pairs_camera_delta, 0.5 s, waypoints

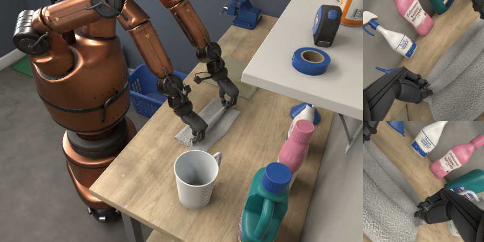R 55 56 1053, -1 70 72, 81 42 -40, 0, tips 12 32 105, 18 44 106, 4 43 105, -11 38 102. L 173 -61 1167, -1 70 72, -81 -43 40, 0, tips 14 -32 104, 19 -46 106, 3 -43 105, -11 -38 102. Camera 1705, 1 -70 -72

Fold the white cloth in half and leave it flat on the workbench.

R: position x=-1 y=+0 z=+0 rotation rx=-1.0 ry=+1.2 rz=-1.2 thumb thumb_x=+3 thumb_y=+22 thumb_z=-10 index index_x=-1 index_y=-7 index_z=-4 middle middle_x=-1 middle_y=+4 middle_z=-1 ring ring_x=-2 ring_y=+13 ring_z=+3 | L: position x=-3 y=+3 z=+8 rotation rx=-0.7 ry=+0.5 rz=-0.6 thumb thumb_x=+1 thumb_y=-20 thumb_z=-9 index index_x=-1 index_y=+7 index_z=-4 middle middle_x=+0 middle_y=-4 middle_z=+0 ring ring_x=-2 ring_y=-14 ring_z=+3
